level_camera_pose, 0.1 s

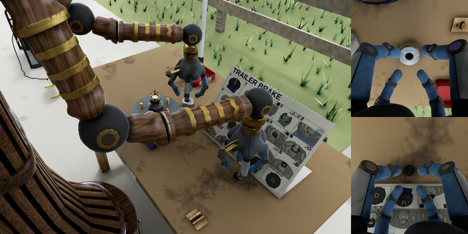R 228 733 573, 0 100 0, 16 0 99, 53, tips 0 -36 178, 36 0 179, 0 37 178, -37 0 179. L 63 719 972, -1 100 0, -99 -1 15, 66, tips 0 47 177, 39 0 177, 0 -38 176, -39 0 176. Base. Camera 797, 0 66 75, 100 0 0
R557683393500600500516500599053t500500500i500500500m500500500r500500500 L516680493499600500401499515066t500500500i500500500m500500500r500500500 B500500500

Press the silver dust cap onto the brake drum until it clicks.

R557683393500600500516500599054r501500500 L516681493500600500401500516069t500500501i508500502m500492502r492500502
